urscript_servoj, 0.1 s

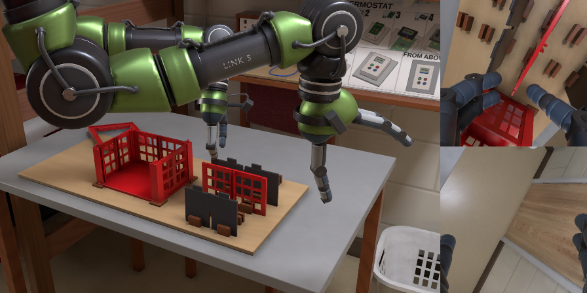R joints 11 10 95 0 -108 0, 592 -319 279, 59 -11 -80, 79 -15 60, 126, tips 0 -75 146, 12 74 147, -12 74 147. L joints -15 12 74 26 -95 73, 508 86 157, 10 18 -98, -53 -82 -21, 27, tips 0 23 146, 12 -21 146, -12 -22 146. Torso joints 829. Base. Camera 122 -867 626, 35 84 -41, 92 -39 -1
servoj([0.1915, 0.1710, 1.6652, 0.0018, -1.8897, -0.0005]) # right
rq_move(0) # right
set_thumb([0.000, -0.075, 0.146]) # right
set_index([0.012, 0.074, 0.147]) # right
set_middle([-0.012, 0.074, 0.147]) # right
servoj([-0.2587, 0.2166, 1.2853, 0.4612, -1.6638, 1.2696]) # left
rq_move(200) # left
set_thumb([0.000, 0.023, 0.146]) # left
set_index([0.012, -0.021, 0.146]) # left
set_middle([-0.012, -0.022, 0.146]) # left
set_torso([0.829])
set_base([0.000, 0.000, 0.0000])

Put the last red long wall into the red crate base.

servoj([0.1923, 0.1699, 1.6671, 0.0027, -1.8901, -0.0016]) # right
servoj([-0.3539, 0.3962, 1.0218, 0.4310, -1.6544, 1.0609]) # left
set_index([0.012, -0.022, 0.146]) # left
